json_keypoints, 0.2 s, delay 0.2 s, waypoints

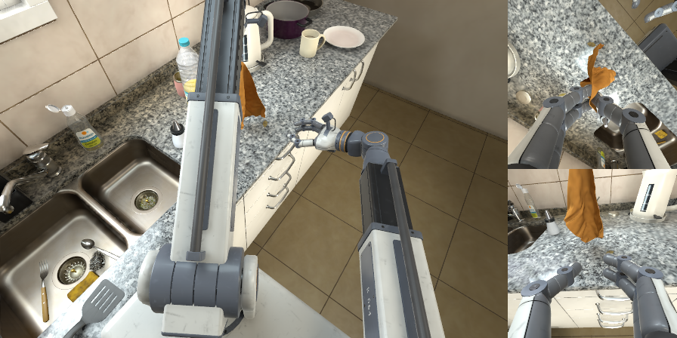R 565 290 1000, -2 94 -34, 100 1 -2, 30, tips 0 -24 146, 12 23 146, -12 23 147. L 545 497 1173, 4 2 -100, -77 -63 -4, 0, tips 0 6 146, 12 -4 148, -12 -5 147. Camera 19 44 1634, 46 34 -82, 60 -80 0
{"right": {"points": [567.8, 176.8, 1041.2, 540.5, 289.3, 1000.8, 590.3, 289.9, 999.7], "thumb": [0.0, -23.9, 145.8], "index": [11.5, 23.1, 146.4], "middle": [-11.5, 22.8, 146.8]}, "left": {"points": [540.4, 493.8, 1292.6, 536.9, 490.2, 1172.3, 552.4, 502.9, 1173.1], "thumb": [0.0, 6.0, 146.4], "index": [11.5, -4.2, 148.0], "middle": [-11.5, -4.9, 147.5]}}

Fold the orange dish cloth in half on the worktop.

{"right": {"points": [571.2, 175.8, 1040.5, 543.8, 288.2, 1000.1, 593.1, 289.0, 999.0], "thumb": [0.0, -23.1, 145.8], "index": [11.5, 22.4, 146.3], "middle": [-11.5, 22.9, 146.7]}, "left": {"points": [545.4, 497.4, 1274.0, 536.6, 492.2, 1154.1, 554.0, 502.1, 1154.0], "thumb": [0.0, -0.1, 143.7], "index": [11.5, 2.2, 145.4], "middle": [-11.5, 0.4, 145.0]}}
